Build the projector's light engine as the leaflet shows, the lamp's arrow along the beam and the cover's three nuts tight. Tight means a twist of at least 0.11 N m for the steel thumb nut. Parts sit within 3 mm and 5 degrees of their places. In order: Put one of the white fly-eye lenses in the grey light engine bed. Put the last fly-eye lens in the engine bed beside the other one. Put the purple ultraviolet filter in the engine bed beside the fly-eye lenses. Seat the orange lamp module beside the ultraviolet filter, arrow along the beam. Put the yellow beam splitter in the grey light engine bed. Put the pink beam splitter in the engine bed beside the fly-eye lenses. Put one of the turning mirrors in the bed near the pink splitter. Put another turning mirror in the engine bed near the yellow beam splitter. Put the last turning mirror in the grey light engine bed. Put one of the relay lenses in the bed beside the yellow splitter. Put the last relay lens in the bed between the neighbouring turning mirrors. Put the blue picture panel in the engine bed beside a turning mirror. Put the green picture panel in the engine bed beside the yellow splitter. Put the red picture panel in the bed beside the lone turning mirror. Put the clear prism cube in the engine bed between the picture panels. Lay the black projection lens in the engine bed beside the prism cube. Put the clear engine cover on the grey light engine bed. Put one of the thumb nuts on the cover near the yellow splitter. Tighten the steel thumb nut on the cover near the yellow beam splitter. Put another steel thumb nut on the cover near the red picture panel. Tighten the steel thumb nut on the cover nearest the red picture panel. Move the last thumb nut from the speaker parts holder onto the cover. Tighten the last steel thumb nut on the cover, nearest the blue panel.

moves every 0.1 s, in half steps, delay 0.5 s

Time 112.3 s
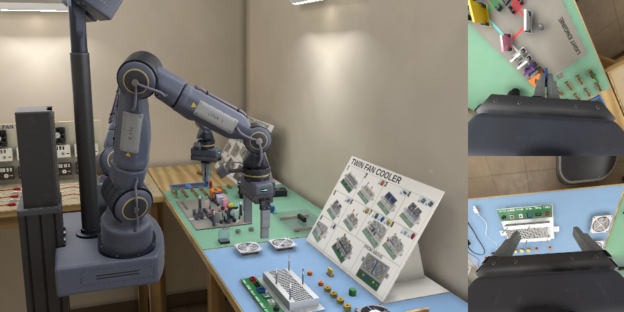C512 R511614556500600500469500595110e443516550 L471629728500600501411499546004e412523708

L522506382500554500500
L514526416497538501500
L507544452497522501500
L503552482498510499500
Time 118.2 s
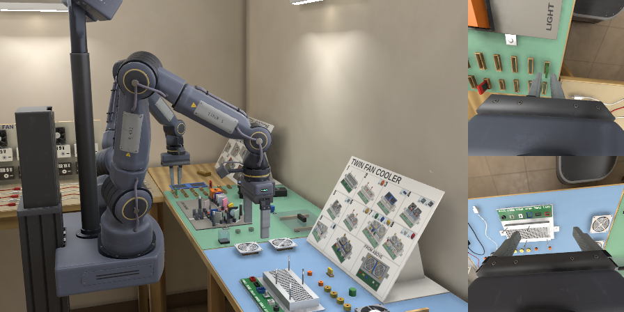C512 R511614556500600500469500595110e443516550 L439639752500600500405500468018e405523711

L499532497
L499520497
L498508499501500498482
L498500499
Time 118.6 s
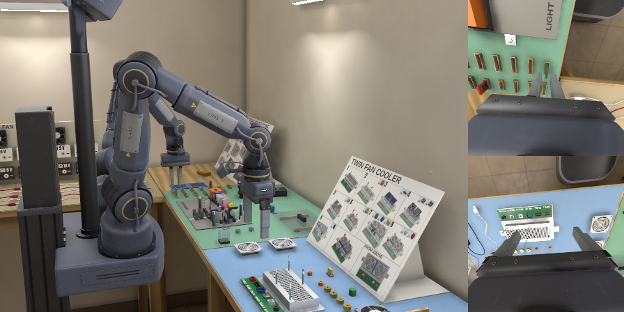C512 R511614556500600500469500595110e443516550 L439639752500600500405500469018e405523711

hold
hold
hold
hold
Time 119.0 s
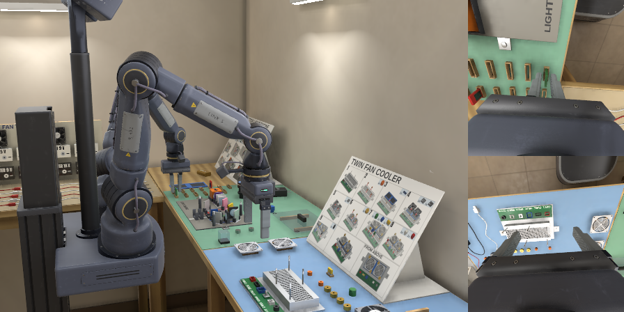C512 R511614556500600500469500595110e443516550 L439646751500600500405500470018e408525714

L498496499
L498484499
L499466497
L501438496
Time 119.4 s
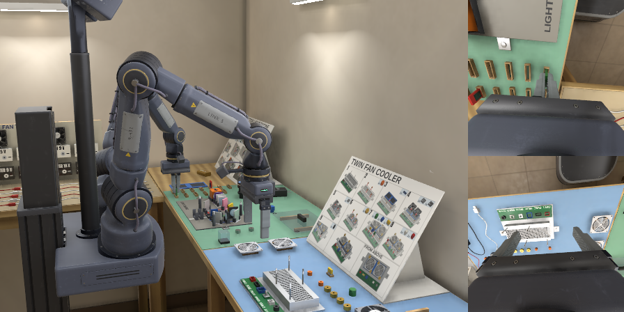C512 R511614556500600500469500595110e443516550 L439646751500600500405500470004e408525714

L506420489
L527430463
L551456431
L570480409
L577492401
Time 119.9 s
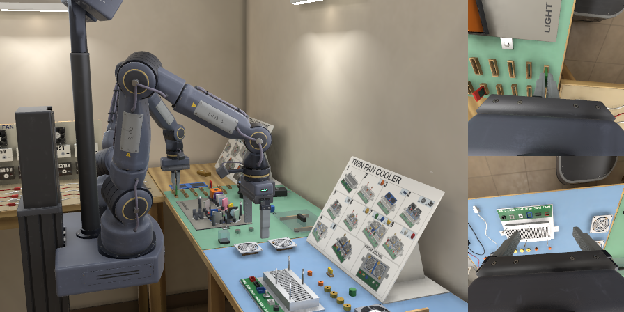C512 R511614556500600500469500595110e443516550 L439641751500600500405501470004e406524712

L579498397
L578500399498500499500
L579500397
L578500399e548506498
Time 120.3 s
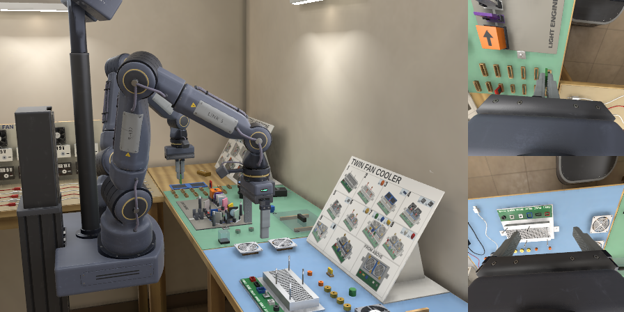C512 R511614556500600500469500595110e443516550 L448629739500600501405501470004e400519704

L578498399
L575498402
L571502407
L564508415
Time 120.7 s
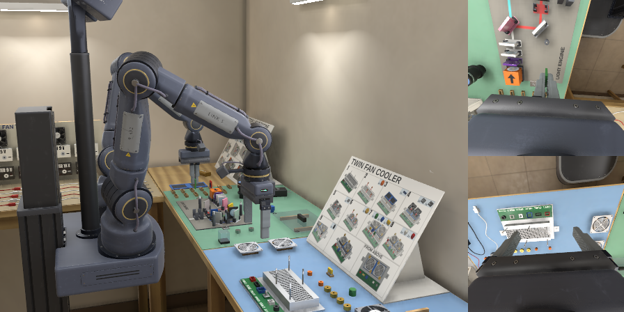C512 R511614556500600500469500595110e443516550 L464629718500600500405500470004e406519702

L543528441
L522546470
L508552490
L501540498
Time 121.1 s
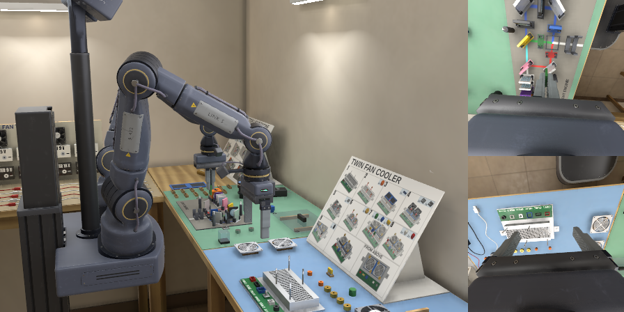C512 R511614556500600500469500595110e443517550 L479629698500600500405500470004e418521700

L497522501
hold
hold
hold
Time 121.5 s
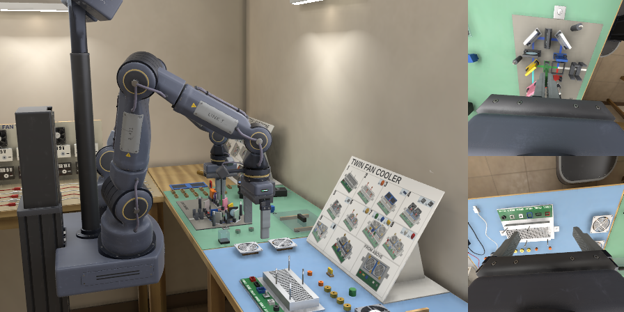C512 R511614556500600500469500595110e443517550 L486636689500600500405500470004e427523697

hold
hold
hold
L497500501
hold
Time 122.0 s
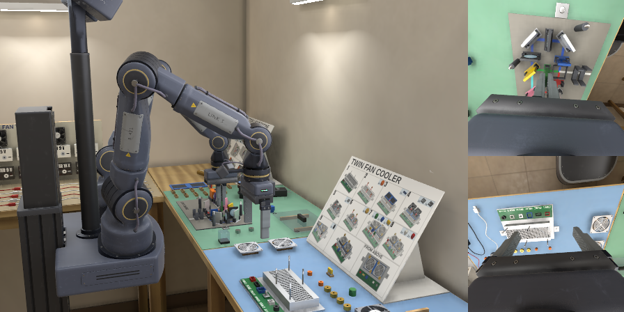C512 R511614556500600500469500595110e443517550 L486640689500600500405500470004e431525697

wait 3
L496500500
L493504502500498500500
L495508502
L497512501
L498512499
L498512499
L498512499
L498510499
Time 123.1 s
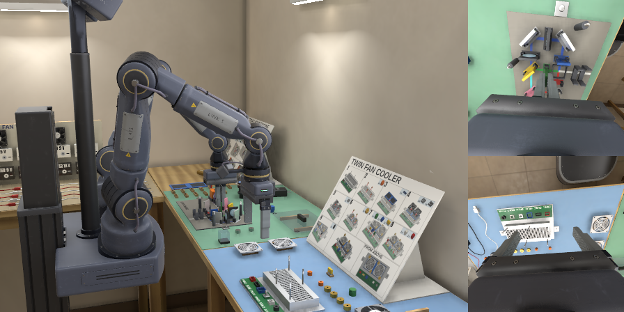C512 R511614556500600500469500595110e443517550 L485641690500600500405500469004e431525697

L497510501
L499508502
hold
L498498499
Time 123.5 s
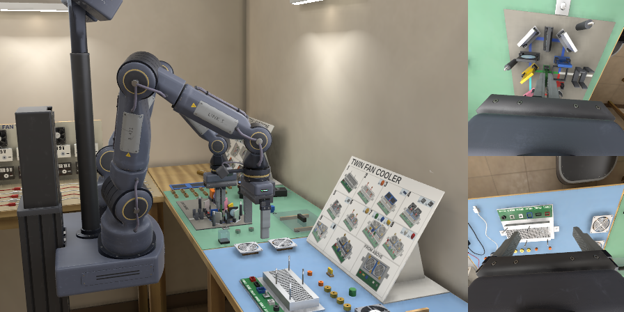C512 R511614556500600500469500595110e443517550 L485644690500600500405500469004e434526697

hold
hold
hold
hold
hold
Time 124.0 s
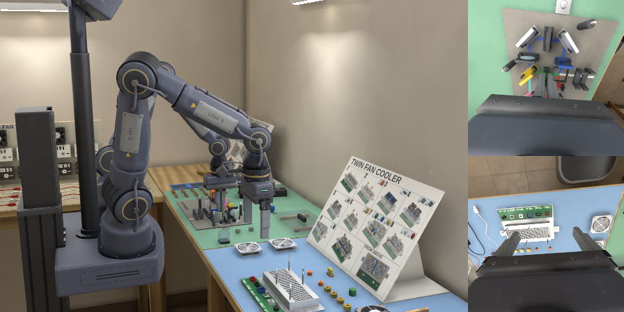C512 R511614556500600500469500595110e443516550 L485645690500600500405500469004e434527697

L499500502500500500514
L499500502500500500508
hold
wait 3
L498490499
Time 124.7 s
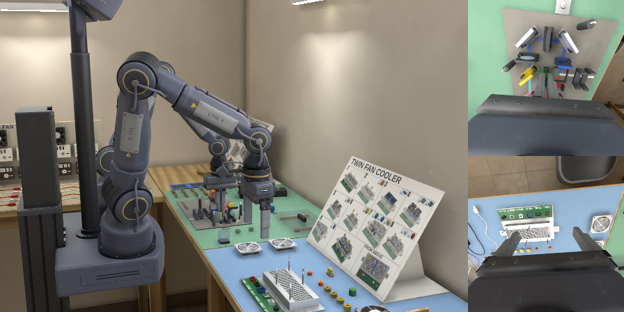C512 R511614556500600500469500595110e443517550 L485645690500600500405500469004e434527697

L498474499
L495456513
L490444543
L486452578500500500506
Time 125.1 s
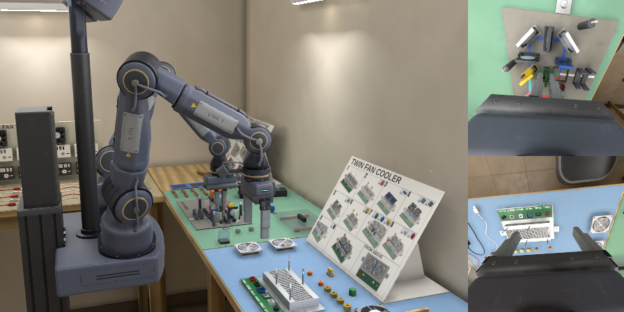C512 R511614556500600500469500595110e443517550 L485645690500600500405500469012e434527697

L481474610
L478494628
L475500638
L475500636
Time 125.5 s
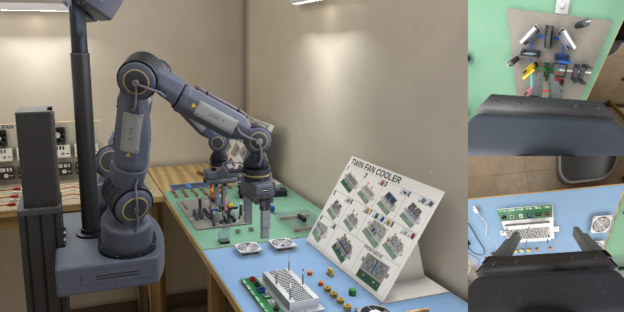C512 R511614556500600500469500595110e443517550 L485637693500600500405500469012e428524699

L476498638
L477500637
L477500632
L475498636
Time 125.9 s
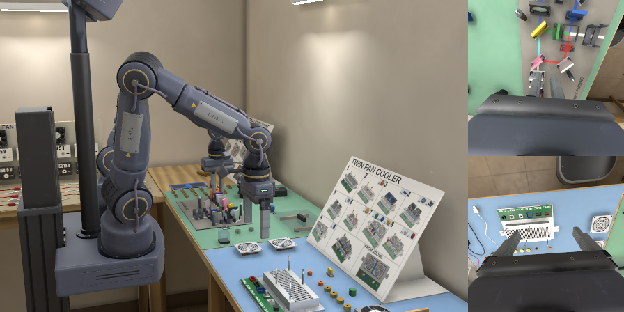C512 R511614556500600500469500595110e443517550 L481634718500600500405500469018e422525706

L477498637e506542553
L477500630e508548554
L478504622e510552553
L485512593
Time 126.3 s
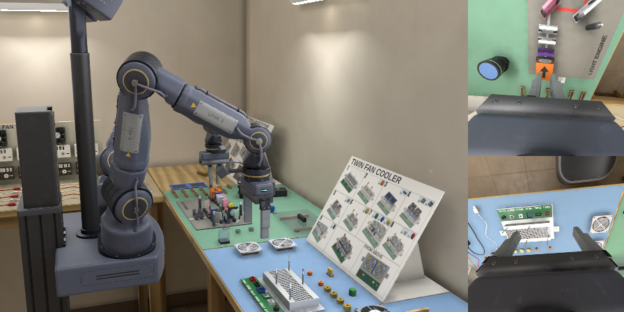C512 R511614556500600500469500595110e443517550 L477634746500600500405500469018e422530714

L491522552
L495526519
hold
hold
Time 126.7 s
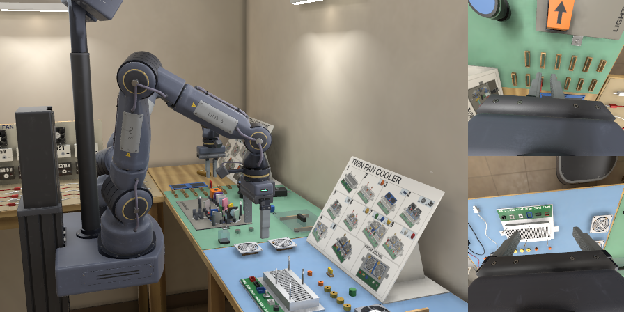C512 R511614556500600500469500595110e443516550 L473634770500600499405500469018e423536722

hold
hold
hold
hold
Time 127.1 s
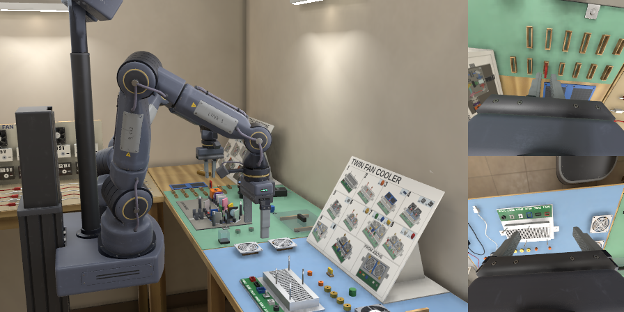C512 R511614556500600500469500595110e443516550 L472639780500600500405500469018e425544728

L499498497
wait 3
L501512496500502500500
L504526495
L504534495
L499530497
L498520499
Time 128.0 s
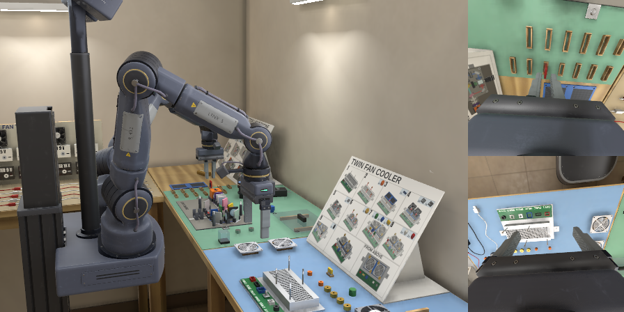C512 R511614556500600500469500595110e443516550 L472639780500600500405500469018e425544728

L498506499502500501482
hold
hold
hold
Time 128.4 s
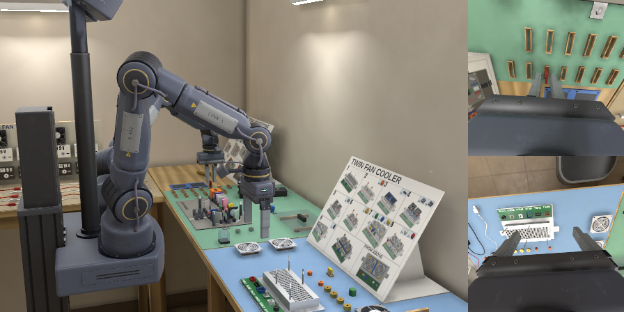C512 R511614556500600500469500595110e443516550 L473644779500600500405500470018e427546729

hold
hold
L498496499
L498482499
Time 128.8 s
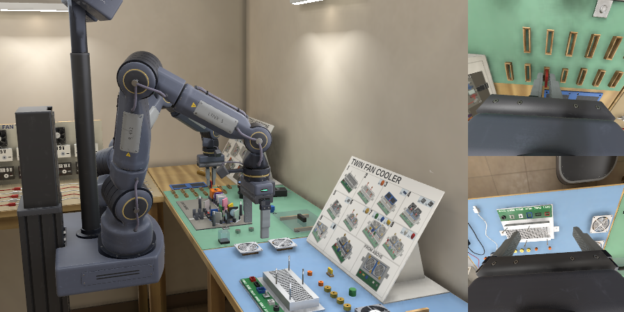C512 R511614556500600500469500595110e443516550 L473646779500600501405500470005e427547730

L499462497500502500500
L500430494500504500500
L501414481500508500500
L503430441500530500500
L503462399497552501500
